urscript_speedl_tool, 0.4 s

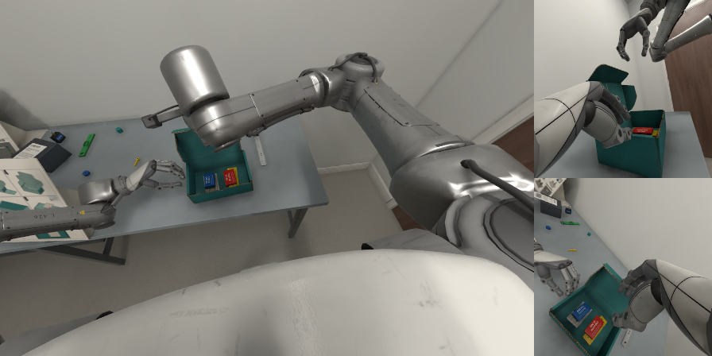R -176 355 360, -1 100 4, -48 -4 87, 41, tips 14 22 134, 25 79 136, 7 80 135, -11 80 131. L -306 542 331, 79 60 12, -41 66 -63, 14, tips 16 -35 134, 25 -65 135, 7 -66 135, -11 -66 131. Base. Head -13 58. Camera 649, 0 85 53, 100 0 0

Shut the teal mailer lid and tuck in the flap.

speedl(in_tool([-0.008, 0.188, -0.010, -0.03, -0.01, 0.25]), a=5) # right
rq_move(95) # right
set_thumb([-0.007, -0.034, 0.000]) # right
set_index([-0.002, 0.034, 0.000]) # right
set_middle([0.000, 0.034, 0.000]) # right
set_ring([0.000, 0.034, 0.000]) # right
speedl(in_tool([0.008, 0.007, 0.004, -0.08, -0.14, 0.64]), a=5) # left
rq_move(229) # left
set_thumb([0.000, 0.004, 0.003]) # left
set_index([0.000, -0.009, 0.002]) # left
set_middle([0.000, 0.002, 0.000]) # left
set_ring([0.000, 0.000, 0.000]) # left
set_base([0.000, 0.000, 0.000])
set_head([0.00, 0.00])
